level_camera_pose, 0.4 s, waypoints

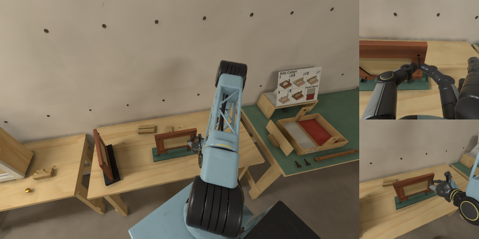R 112 961 685, -14 47 87, 99 0 16, 4, tips 0 -16 175, 30 118 162, 0 11 178, -30 118 163. Camera 1178, 0 74 67, 100 0 0
R528740421486547587599500516004t500500500i500500500m500500500r500500500

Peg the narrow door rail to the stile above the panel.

R528740423486547587599500516000t500504498m500494498
